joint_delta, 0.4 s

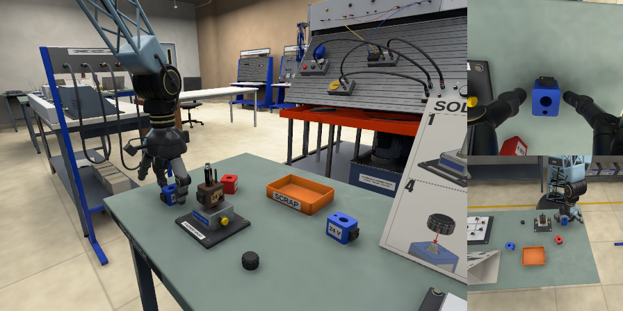R joints 8 39 28 115 -32 34 -68, 635 148 832, 0 0 -100, -34 94 0, 58, tips 0 -42 176, 30 124 157, 0 40 178, -30 124 157. Torso joints 471. Camera 574 -483 1135, 34 88 -33, 93 -37 -4

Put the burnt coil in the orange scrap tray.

R504490508501507509496500t500500500i500500500m500501500r500500500
